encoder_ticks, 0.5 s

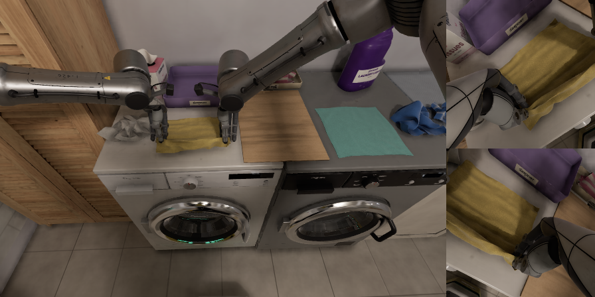R joints 109 31 -119 101 96 -45 86, 609 -7 51, -46 1 -89, 89 0 -46, 0, tips 18 45 134, 26 57 135, 6 57 135, -11 52 131. L joints 79 59 -87 111 78 -70 71, 608 198 53, -46 0 -89, -89 0 46, 0, tips 18 -47 132, 25 -61 135, 6 -60 135, -11 -56 131. Torso joints 703. Base. Head 0 49. Camera 135 1 548, 66 0 -76, 0 -100 0
3288,2396,699,3198,3143,1533,3030,0,18,45,134,26,57,135,6,57,135,-11,52,131,2946,2723,1064,3312,2933,1256,2854,0,18,-47,132,25,-61,135,6,-60,135,-11,-56,131,703,0,0,2048,2048,2603

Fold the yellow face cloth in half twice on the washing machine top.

3294,2387,678,3209,3119,1551,3053,0,20,63,127,23,46,131,6,52,133,-11,52,131,2938,2724,1058,3320,2907,1262,2872,0,19,-60,127,23,-50,131,6,-55,132,-11,-56,132,702,0,0,2048,2048,2603
